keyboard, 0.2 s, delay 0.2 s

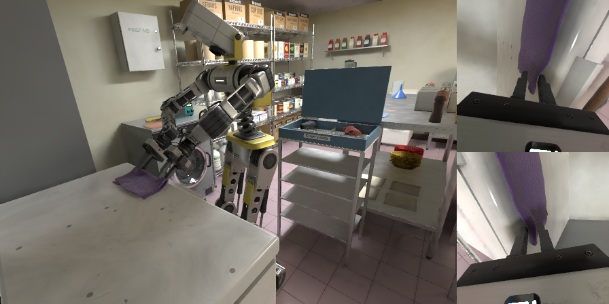R -414 384 923, -57 55 -61, -37 -84 -40, 22. L -285 384 804, -57 55 -61, 37 84 40, 22. Base. Camera 1266, -2 34 94, 100 6 0

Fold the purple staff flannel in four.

R> d8 r7 w7 L> d6 r6 w7
